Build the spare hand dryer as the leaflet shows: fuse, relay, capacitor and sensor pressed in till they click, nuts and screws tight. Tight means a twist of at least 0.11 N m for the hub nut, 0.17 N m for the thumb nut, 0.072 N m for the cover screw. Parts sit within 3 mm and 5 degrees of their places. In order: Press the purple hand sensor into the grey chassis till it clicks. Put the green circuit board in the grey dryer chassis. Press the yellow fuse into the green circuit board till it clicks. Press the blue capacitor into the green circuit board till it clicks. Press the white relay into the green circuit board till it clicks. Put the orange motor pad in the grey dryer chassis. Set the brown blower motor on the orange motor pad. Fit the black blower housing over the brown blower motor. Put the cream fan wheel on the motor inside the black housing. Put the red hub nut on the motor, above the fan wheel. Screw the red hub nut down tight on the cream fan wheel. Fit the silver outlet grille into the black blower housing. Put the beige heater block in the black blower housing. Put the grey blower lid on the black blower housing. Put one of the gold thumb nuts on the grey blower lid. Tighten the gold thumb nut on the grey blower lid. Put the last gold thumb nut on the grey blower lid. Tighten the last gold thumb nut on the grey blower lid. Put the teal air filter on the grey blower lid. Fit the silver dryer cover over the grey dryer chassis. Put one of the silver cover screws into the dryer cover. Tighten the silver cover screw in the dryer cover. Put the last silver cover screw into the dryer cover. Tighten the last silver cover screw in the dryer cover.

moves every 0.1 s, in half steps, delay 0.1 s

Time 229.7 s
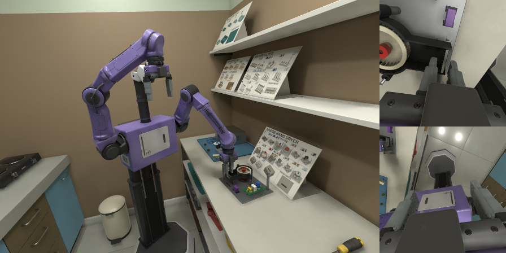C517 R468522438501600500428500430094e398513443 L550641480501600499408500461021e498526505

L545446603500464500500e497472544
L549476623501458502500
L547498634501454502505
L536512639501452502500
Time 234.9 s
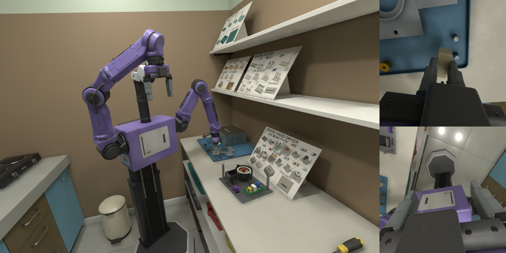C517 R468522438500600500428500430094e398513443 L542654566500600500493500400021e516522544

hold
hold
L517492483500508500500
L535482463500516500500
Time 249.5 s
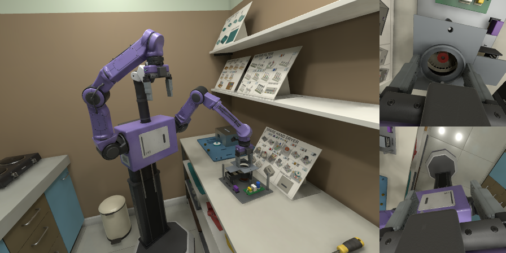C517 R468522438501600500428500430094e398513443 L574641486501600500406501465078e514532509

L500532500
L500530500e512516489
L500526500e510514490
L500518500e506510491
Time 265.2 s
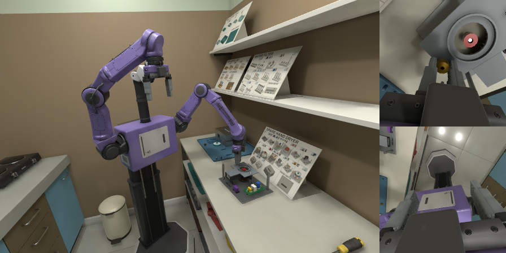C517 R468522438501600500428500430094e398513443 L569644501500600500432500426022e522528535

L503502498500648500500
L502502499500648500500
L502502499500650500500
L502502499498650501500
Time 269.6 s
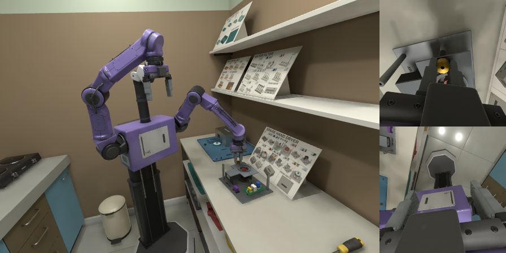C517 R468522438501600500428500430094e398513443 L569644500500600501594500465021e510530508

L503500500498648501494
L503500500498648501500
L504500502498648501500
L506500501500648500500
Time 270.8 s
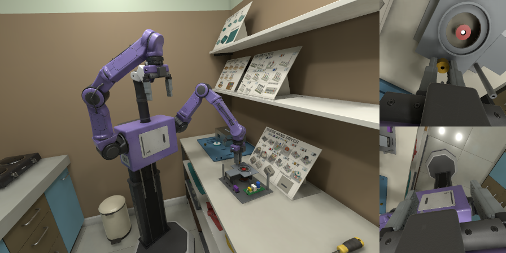C517 R468522438501600500428500430094e398513443 L569644501500600501413500450021e523528536

L503500498498648501500
L502500496498648501500
L502500496498648501500
L502500496498648501500e535544579
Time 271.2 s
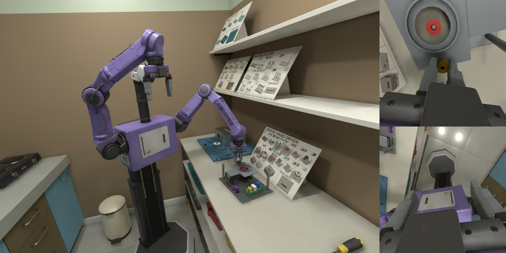C517 R468522438501600500428500430094e398513443 L569644501500600501404500527021e528532547

L502500496498648501500
L500500497498634501514
L500498497498560501509
L499500498500476500500
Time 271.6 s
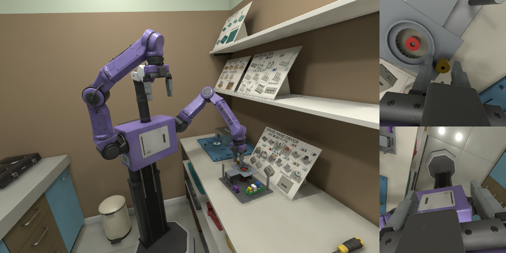C517 R468522438501600500428500430094e398513443 L569644501500600500443500582030e533539557

L499498498500404500500e482470461
L499498498500370500500
L499498498500356500500
L501500502500354500500
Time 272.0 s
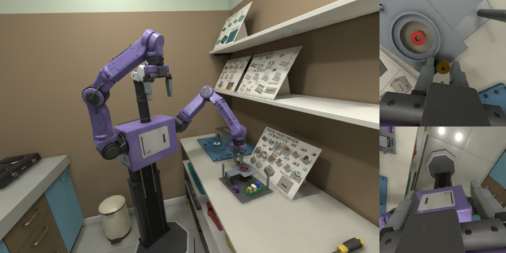C517 R468522438501600500428500430094e398513443 L569644500500600500405500530030e530534550

L501500502500352500500
L501500502500352500500
L500500500500352500500
L500498500500352500500
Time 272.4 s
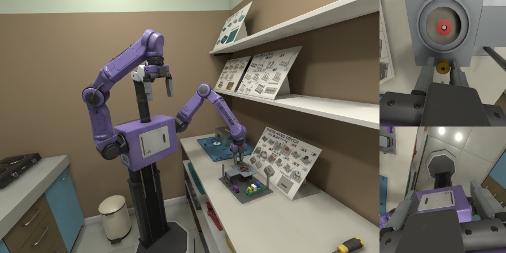C517 R468522438500600500428500430094e398513443 L569644501500600500407500463030e524529538

L500500500500352500500
L500500500500354500500
L500500500500354500500e472494437
L500500500500354500500
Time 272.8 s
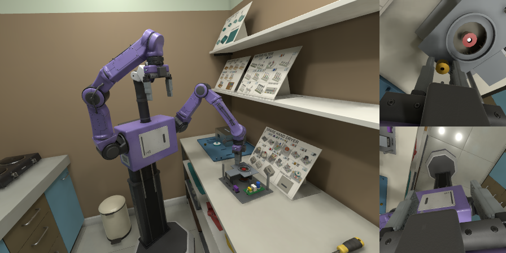C517 R468522438501600500428500430094e398513443 L569644501500600500470500405030e519527528

L500500500500352500500
L500498500500352500500
L500498500500352500500
L502498499500352500500
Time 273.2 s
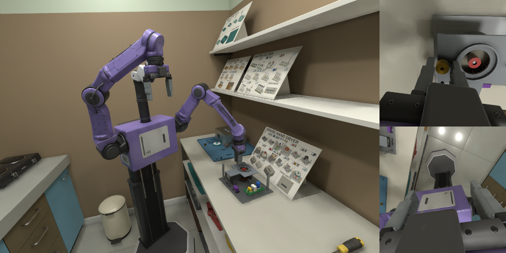C517 R468522438500600500428500430094e398513443 L569644501500600500538500407030e515527518

L500500500500354500500
L500500500500354500500
L500500500500354500500
L499500498500352500500
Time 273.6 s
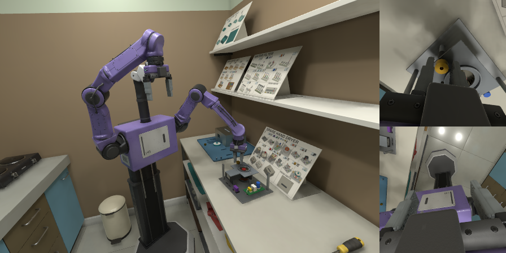C517 R468522438500600500428500430094e398513443 L569644501500600500592500461030e511529509

L500500500500352500500
L500500500500360500500
L500500500500396500500
hold
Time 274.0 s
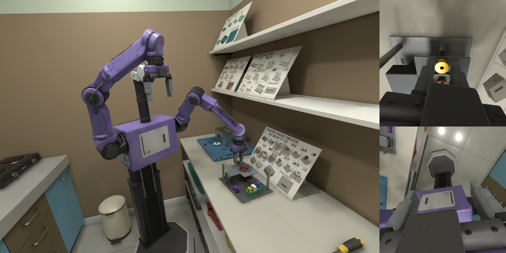C517 R468522438501600500428500430094e398513443 L569644501500600500594500534030e507532502

L500500500500474500500
L500500500
hold
hold
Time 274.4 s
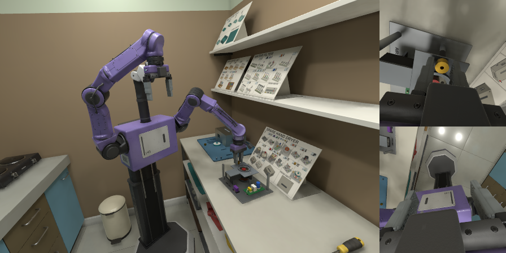C517 R468522438501600500428500430094e398513443 L569644501500600500590500544030e507533501

hold
L500500500500544500494
L500500500500588500500
L500500500500626500494
L500500500500640500500
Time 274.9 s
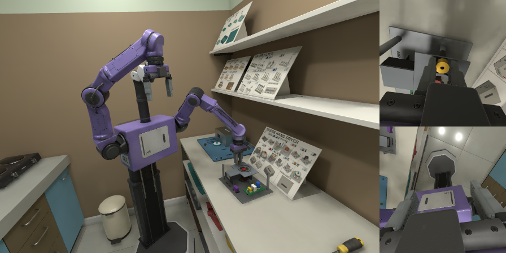C517 R468522438501600500428500430094e398513442 L569644501500600500598500521023e508531504

L503500500500646500500
L503500500500646500500
L503500500498648501494
L503500500498648501500
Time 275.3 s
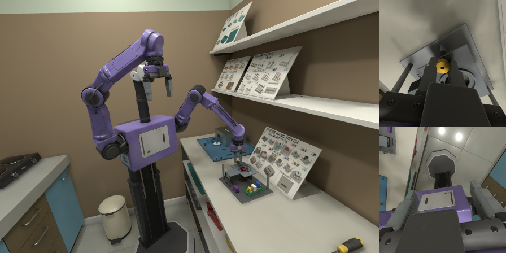C517 R468522438501600500428500430094e398513442 L569644501500600501585500447023e512529512

L503500500498648501500
L503500500498648501500
L504500499500648500500
L504500499500648500500
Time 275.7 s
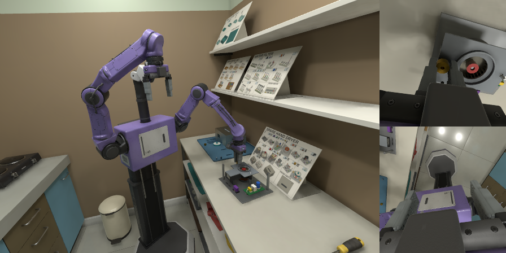C517 R468522438501600500428500430094e398513442 L569644501500600500523501403023e517527521

L504500499499648498500
L503500498498648501500
L503500498498648501500
L502500499498648501500
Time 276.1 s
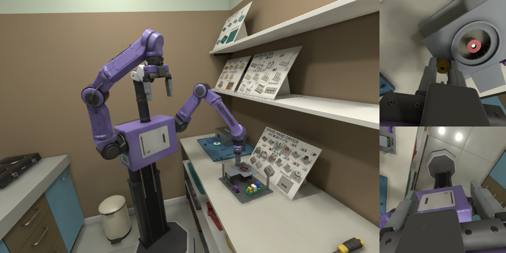C517 R468522438501600500428500430094e398513442 L569644501500600501447501415023e521527531

L502500499498648501500
L502500499497648500500
L502500499498648501500
L502500499498648501500
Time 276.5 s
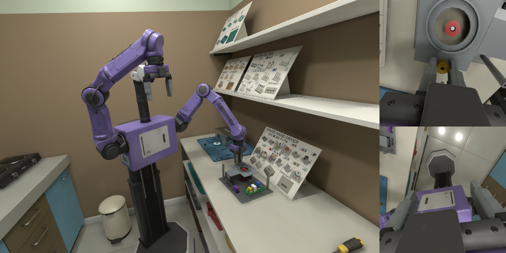C517 R468522438501600500428500430094e398513442 L569644501500600501402500478022e526530542

L502500499500648500500
L502500499499648498500
L502500499497648500500e531548577
L502500499498632501515
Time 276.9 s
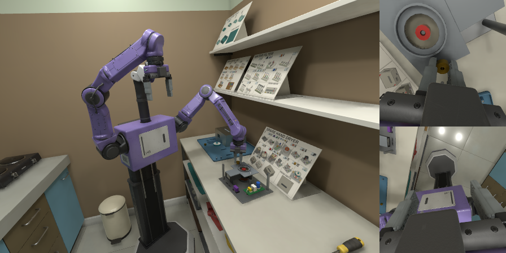C517 R468522438501600500428500430094e398513442 L569644501500600501416500554022e531535552

L502500499500560500508
L502500499500474500500
L500500500500404500500
L499498498500368500500e475462444
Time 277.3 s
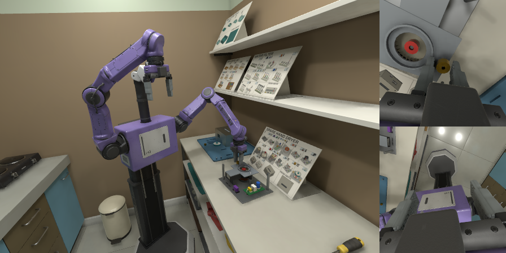C517 R468522438500600500428500430094e398513443 L569644501500600500435500576030e532537554

L499498498500356500500
L500498500500354500500
L501500502500352500500
L501500502500352500500
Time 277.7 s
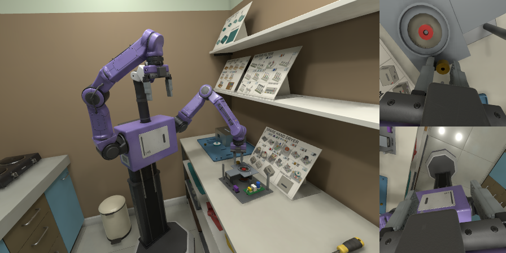C517 R468522438501600500428500430094e398513443 L569644500500600500401500511030e527531544

L500500500500352500500
L499498498502352499500
L500498500500354500500
L500500500500354500500
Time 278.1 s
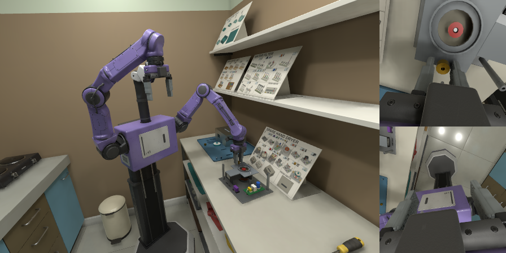C517 R468522438501600500428500430094e398513443 L569644501500600500429500430030e522528532

L500500500500354500500
L500500500500352500500
L500500500500352500500
L500498500500352500500
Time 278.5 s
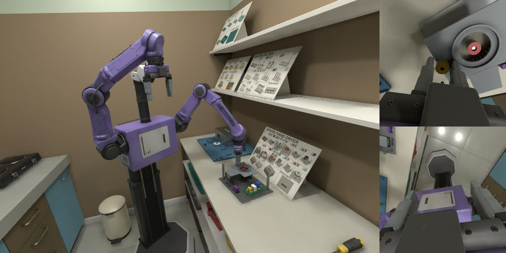C517 R468522438500600500428500430094e398513443 L569644501500600500490500401030e517527522

L500500500500352500500
L500500500500352500500
L500500500500354500500
L500500500500354500500
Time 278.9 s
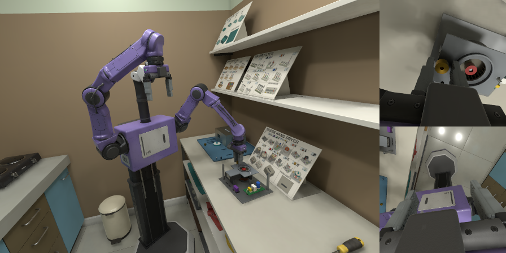C517 R468522438501600500428500430094e398513443 L569644501500600500563500423030e512529513

L500500500500354500500
L500500500500352500500
L500500500500352500500
L500500500502360499500
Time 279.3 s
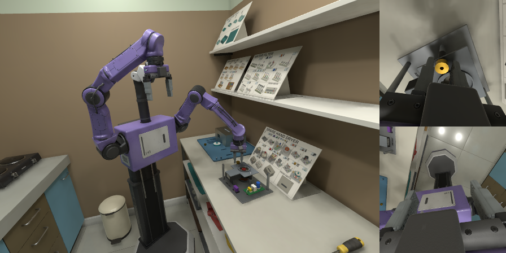C517 R468522438501600500428500430094e398513443 L569644501500600500599500490030e509531505

L500500497500396500500
hold
L500498500500474500500
hold
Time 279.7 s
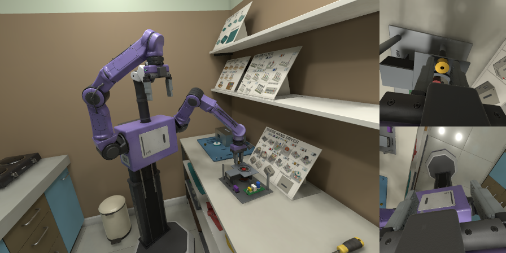C517 R468522438501600500428500430094e398513443 L569644500500600500591500542030e507533501

hold
L500500500
hold
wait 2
L500500500500544500494
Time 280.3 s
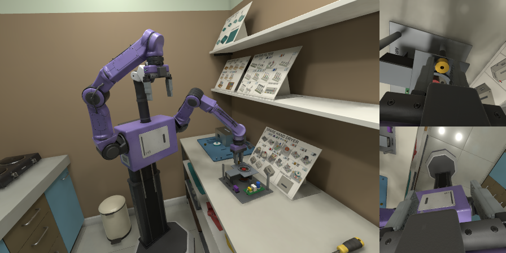C517 R468522438501600500428500430094e398513443 L569644501500600500590500544030e506533501

L500500500500588500500
L500500500500626500494
L501500502500640500500
L501500502498646501500
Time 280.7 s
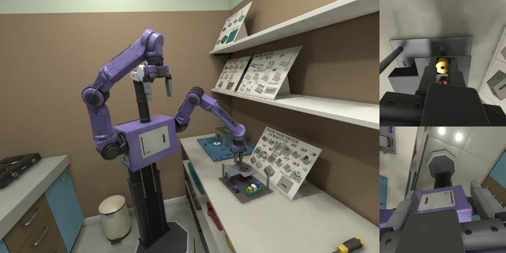C517 R468522438501600500428500430094e398513443 L569644500500600501599500484023e509531505

L501500502498646501500
L503500500498648501494
L503500500500648500500
L503500500500648500500
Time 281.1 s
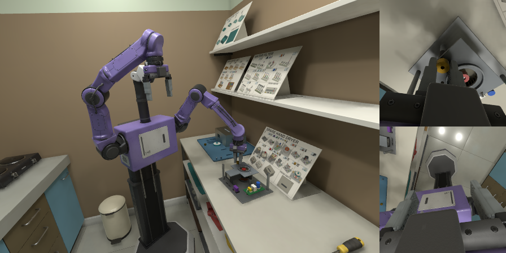C517 R468522438501600500428500430094e398513443 L568644501500600501558501419023e513528514

L503500500500648500500
L504500499498648501500
L504500499498648501500
L504500499498648501500
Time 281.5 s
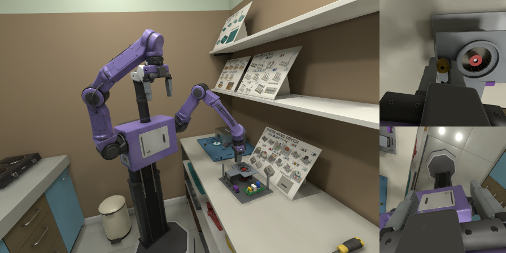C517 R468522438501600500428500430094e398513443 L568644501500600501493501400023e517527523

L504500499497648500500
L503500498497648500500
L503500498497648500500
L503500498500648500500
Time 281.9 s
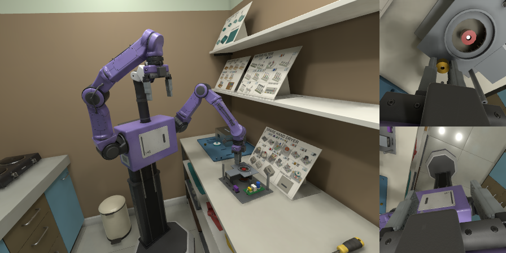C517 R468522438501600500428500430094e398513443 L569644501500600500419500442023e522528533

L503500498500648500500
L503500498500648500500
L503500498498648501500
L502500496498648501500
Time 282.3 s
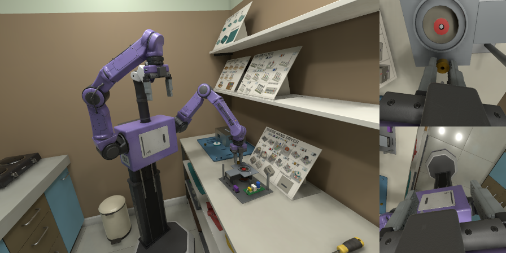C517 R468522438501600500428500430094e398513443 L569644501500600501400500507022e527531543

L500500497498648501500e535542579
L500500497497648500500
L502500499497634500514
L502500499497562500508
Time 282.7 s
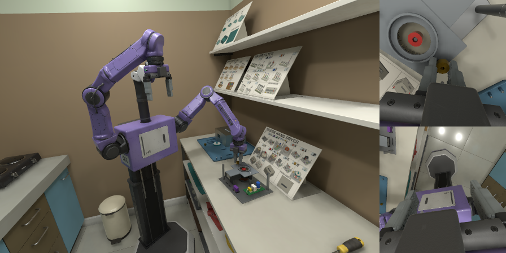C517 R468522438501600500428500430094e398513443 L569644501500600500434500575037e532537555

L502500499500476500500
L499498498500404500500
L499498498500368500500e474460440
L499498498500356500500
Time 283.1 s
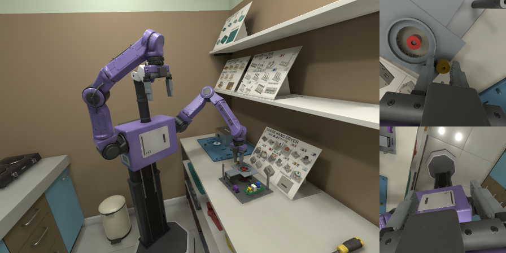C517 R468522438500600500428500430094e398513443 L569644501500600500417500556030e530535551

L500500500500352500500
L501500502500352500500
L501500502500352500500
L500498500500354500500
